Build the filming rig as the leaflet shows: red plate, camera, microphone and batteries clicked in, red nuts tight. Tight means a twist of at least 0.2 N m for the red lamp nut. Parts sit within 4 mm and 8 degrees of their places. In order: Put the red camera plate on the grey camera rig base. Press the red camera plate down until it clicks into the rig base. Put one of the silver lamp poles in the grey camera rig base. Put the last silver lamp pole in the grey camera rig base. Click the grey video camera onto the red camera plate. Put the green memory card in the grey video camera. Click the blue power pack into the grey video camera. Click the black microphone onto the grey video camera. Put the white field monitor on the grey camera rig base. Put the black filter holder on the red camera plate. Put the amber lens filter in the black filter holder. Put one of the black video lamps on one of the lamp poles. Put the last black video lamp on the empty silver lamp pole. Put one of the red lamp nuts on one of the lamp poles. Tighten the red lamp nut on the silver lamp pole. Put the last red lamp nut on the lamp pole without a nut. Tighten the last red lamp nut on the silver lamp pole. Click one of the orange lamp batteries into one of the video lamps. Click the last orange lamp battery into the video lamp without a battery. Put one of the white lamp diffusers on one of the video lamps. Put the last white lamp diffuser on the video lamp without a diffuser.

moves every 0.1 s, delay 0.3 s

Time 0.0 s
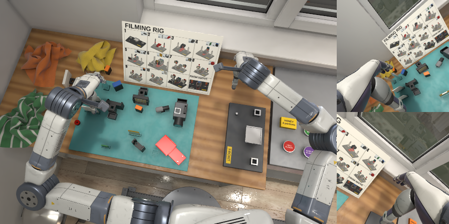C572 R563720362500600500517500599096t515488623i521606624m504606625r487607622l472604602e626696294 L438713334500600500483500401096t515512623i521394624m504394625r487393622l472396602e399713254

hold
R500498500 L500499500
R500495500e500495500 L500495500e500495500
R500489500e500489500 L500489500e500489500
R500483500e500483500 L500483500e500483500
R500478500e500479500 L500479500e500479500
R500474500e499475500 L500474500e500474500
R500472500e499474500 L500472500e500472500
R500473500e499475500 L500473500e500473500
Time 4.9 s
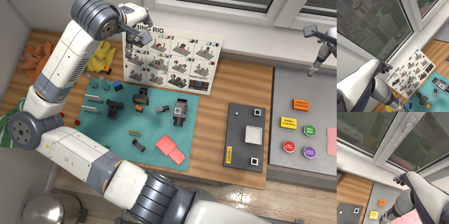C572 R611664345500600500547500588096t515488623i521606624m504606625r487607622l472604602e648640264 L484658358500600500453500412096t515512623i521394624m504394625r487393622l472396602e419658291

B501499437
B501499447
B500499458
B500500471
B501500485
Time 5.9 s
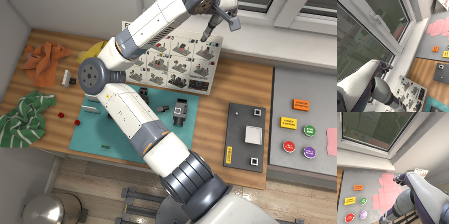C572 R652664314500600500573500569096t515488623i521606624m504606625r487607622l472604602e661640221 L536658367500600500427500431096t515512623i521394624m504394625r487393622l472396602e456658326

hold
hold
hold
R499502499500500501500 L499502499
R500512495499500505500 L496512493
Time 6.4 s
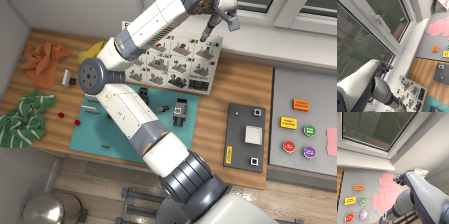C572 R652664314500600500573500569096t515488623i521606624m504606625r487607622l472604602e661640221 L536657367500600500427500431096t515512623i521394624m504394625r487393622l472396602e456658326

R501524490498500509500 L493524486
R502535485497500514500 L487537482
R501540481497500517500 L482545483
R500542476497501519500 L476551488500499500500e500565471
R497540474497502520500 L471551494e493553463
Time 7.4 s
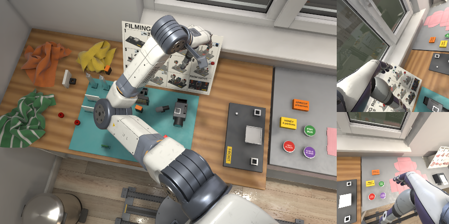C572 R650689300462592494568532566096t515488623i521606624m504606625r487607622l472604602e668657209 L521687360501600500428501431096t515512623i521394624m504394625r487393622l472396602e457695312

R490529472497504519500 L468548508
R488527472497505519500 L469548501500499500500
R487524473497506518500 L471549494
R487521474497506517500 L476549484
R487519474497506517500 L481548475
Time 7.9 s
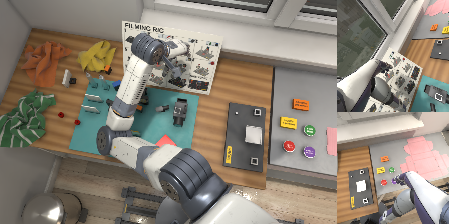C572 R645703287435576493558555560096t515488623i521606624m504606625r487607622l472604602e670670195 L506710364500600500429500430096t515512623i521394624m504394625r487393622l472396602e457710293

R487518473496507517500 L487545466
R487517472496507517500 L491540459500499501500
R487515472496508517500 L497535454
R488512473497508517500 L501531451
R489510474496509517500 L504530449e502492435
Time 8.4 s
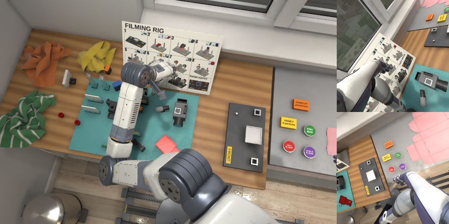C572 R638712274416554497546573550096t515488623i521606624m504606625r487607622l472604602e669679181 L496733354500600500429500429096t515512623i521394624m504394625r487393622l472396602e458719270

R489510475496509517500 L505529447e502486433
R489508476496509516500 L505526447500499500500
R489507476496510516500 L507524447
R491506477496510516500 L510522448e508474442
R492507478495510516500 L511522449e494460448
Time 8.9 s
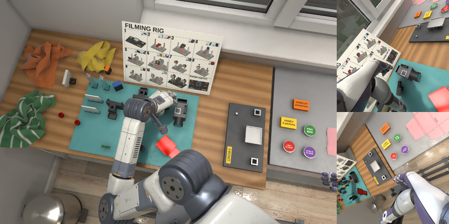C572 R632717262405529508529587540096t515488623i521606624m504606625r487607622l472604602e666684166 L497748330499600500430500429096t515512623i521394624m504394625r487393622l472396602e461718240

R491505479495511515500 L508523456e484455461
R491503480495511514500 L504523466e485462475
R493502483495509512500 L501521481e487477490
R495502487496507510500 L501517491e490489499
R498501493498504506500 L501510499
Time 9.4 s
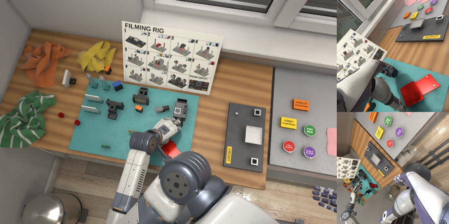C572 R627718251403503525511595528096t515488623i521606624m504606625r487607622l472604602e661684149 L501760305499600500430500428096t515512623i521394624m504394625r487393622l472396602e462701212

R500500498499502502500
hold
R500500500
hold
hold
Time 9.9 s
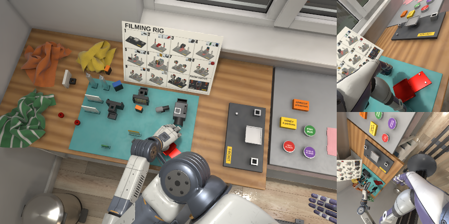C572 R626719247405496532504597524096t515488623i521606624m504606625r487607622l472604602e660683144 L502765303500600500430500428096t515512623i521394624m504394625r487393622l472396602e460698211

Lt501494501i500501500m500508500r500506500l500505503
Lt502488501i501500500m500512500r500514502l499512506
Li500501500m500511500r499519503l496517507
Lt501494500i500503501r496519501l496517506
Lr498519500l498517504
Li500504500r500518498l499517502
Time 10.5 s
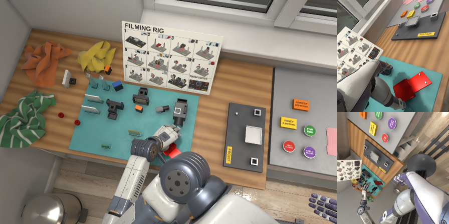C572 R626719247405496532504597524096t515488623i521606624m504606625r487607622l472604602e660682144 L502765303500600500430500428089t517503624i522395624m504403625r487403623l471404607e460698211

Li500502500r501516498l502517501
Li500502500r502515498l504516499
Li500506500r502513498l506515498
Li500505500r502513498l506514497
Li500505500r501511497l506514495
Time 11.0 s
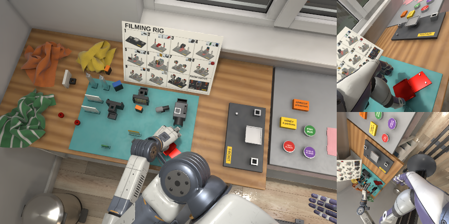C572 R626719247405496532504597524096t515488623i521606624m504606625r487607622l472604602e660683144 L502764303500600500430500428082t517500624i521400625m504406625r486434622l470434612e460698211

Ll505511495
Ll503508496
L500506499e497498502
L500516498l501502498e493497505
L500528497l501501499e493500508
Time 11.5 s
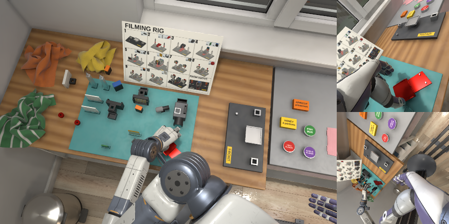C572 R626719247405496532504597524096t515488623i521606624m504606625r487607622l472604602e660683144 L502764303500600500430500428078t517500624i521407625m504406625r488449618l478453606e460698211

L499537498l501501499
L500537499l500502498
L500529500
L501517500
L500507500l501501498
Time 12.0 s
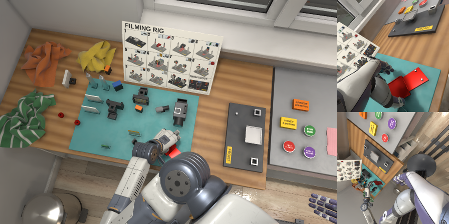C572 R626719247405496532504597524096t515488623i521606624m504606625r487607622l472604602e660682144 L501776302500600500430500428078t517500624i521407625m504406625r488449618l479457604e458699214

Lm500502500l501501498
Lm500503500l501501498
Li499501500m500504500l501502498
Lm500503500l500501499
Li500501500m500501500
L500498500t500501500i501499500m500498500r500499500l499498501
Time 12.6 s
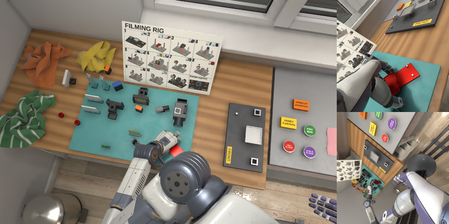C572 R626719247405496532504597524096t515488623i521606624m504606625r487607622l472604602e660682144 L502782302500600500430500428079t517500624i521406625m504405625r488449618l480460600e459702216

L500497499t500502500i501498500r500498500l499497502
L500494499
L499488499r500499500
L500479500
L500474501t499500500i500501500m500502500r500491502l498489504
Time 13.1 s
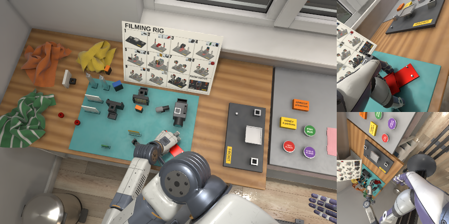C572 R626719247405496532504597524096t515488623i521606624m504606625r487607622l472604602e660682144 L502781302500600500430500428081t517501624i521406625m504403625r488449618l479459600e459701215

L500475501r499479503l495474508e498493495
L500484500r499466503l496466510
L500493500t499499500r500471502l496462503
Lt499499500l499476499
Lr501490499l499485496
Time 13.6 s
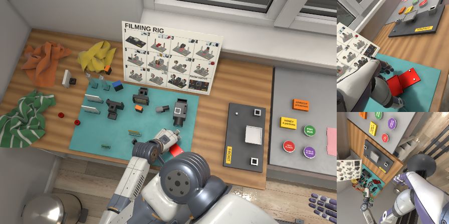C572 R626719247405496532504597524096t515488623i521606624m504606625r487607622l472604602e660683144 L502771302500600500430500428082t516502624i521406625m504405625r487433621l476440608e457698213

Ll499493497
L500495501500501500500l499495498
L500485502500502500500
L499479507500503500500
L499479514500503500500
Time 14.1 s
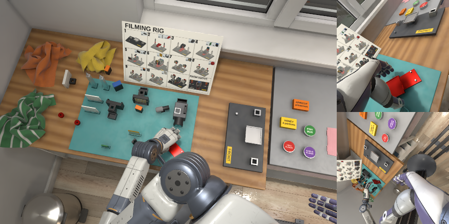C572 R626719247405496532504597524096t515488623i521606624m504606625r487607622l472604602e660683144 L502770302500600500430500428081t515501624i521406625m504405625r488407622l473408608e457698213

L499488517500503499500
L499501512
L500508505499501500500
L500506501
hold
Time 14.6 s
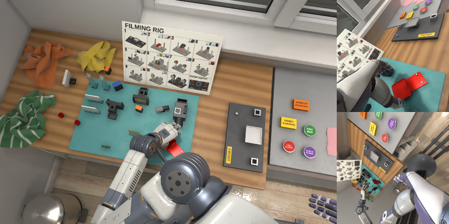C572 R626719247405496532504597524096t515488623i521606624m504606625r487607622l472604602e660683144 L501763306500600500427500431081t515501624i521406625m504405625r488406621l473406607e452696218

hold
hold
Lt500499500i500501500m500502500r500507500l499501500
Lr499508500l497502501
Lm500501500r497505501l498507503
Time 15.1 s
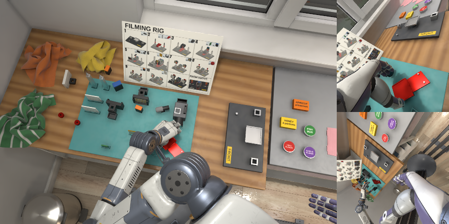C572 R626719247405496532504597524096t515488623i521606624m504606625r487607622l472604602e660683144 L501765308500600499427500432081t515501624i521406625m504405625r488406621l473406607e451697220

Lr497506501l498508502
Lr497506501l499508502
Lr499507500l499508502
Lr500507500l499508501
Lr501507500l499508501
